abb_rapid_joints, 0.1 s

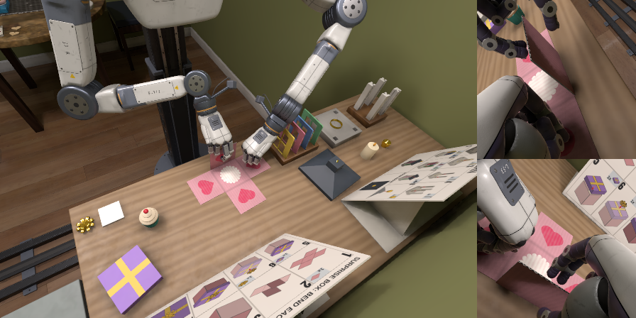R joints 10 19 -62 116 -15 -85 62, 374 -13 80, 1 0 -100, 100 5 1, 36, tips 15 20 125, 24 71 126, 6 71 126, -10 40 66, -21 39 60. L joints 61 39 -112 94 84 -19 -35, 405 88 12, 0 -1 -100, -12 99 -1, 0, tips 21 -44 81, 19 -40 120, 6 -44 74, -10 -40 66, -22 -39 60. Torso joints 843. Camera 796 -249 687, -48 36 -80, 50 86 8
T_ROB_R: MoveAbsJ [10.4,19.3,-62.4,115.6,-14.7,-85.0,61.8], vmax, fine, tool0;
T_ROB_R: g_MoveTo 35.8;
T_ROB_R: Set_thumb [15.3,20.3,124.6];
T_ROB_R: Set_index [23.6,70.9,125.7];
T_ROB_R: Set_middle [6.3,71.2,125.6];
T_ROB_R: Set_ring [-9.7,40.0,66.2];
T_ROB_R: Set_little [-21.2,39.2,59.8];
T_ROB_L: MoveAbsJ [60.8,39.3,-112.4,94.2,83.9,-19.0,-34.7], vmax, fine, tool0;
T_ROB_L: g_MoveTo 0.0;
T_ROB_L: Set_thumb [21.1,-44.2,80.6];
T_ROB_L: Set_index [18.7,-40.4,120.2];
T_ROB_L: Set_middle [5.9,-43.6,74.3];
T_ROB_L: Set_ring [-9.9,-40.3,66.2];
T_ROB_L: Set_little [-22.5,-38.9,59.8];
Set_torso [843.0];

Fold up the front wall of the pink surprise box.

T_ROB_R: MoveAbsJ [10.5,19.3,-62.1,115.5,-13.8,-85.0,61.6], vmax, fine, tool0;
T_ROB_R: g_MoveTo 26.2;
T_ROB_R: Set_thumb [15.3,25.3,124.6];
T_ROB_R: Set_index [23.6,65.9,125.7];
T_ROB_R: Set_middle [6.3,65.2,125.6];
T_ROB_R: Set_ring [-9.8,40.0,66.0];
T_ROB_R: Set_little [-21.4,39.1,59.7];
T_ROB_L: MoveAbsJ [60.5,39.2,-112.5,93.7,84.3,-18.8,-35.4], vmax, fine, tool0;
T_ROB_L: Set_thumb [21.7,-45.0,81.0];
T_ROB_L: Set_index [17.7,-44.4,122.2];
T_ROB_L: Set_middle [6.1,-43.7,75.0];
T_ROB_L: Set_ring [-9.9,-40.1,66.3];
T_ROB_L: Set_little [-22.1,-38.4,60.3];
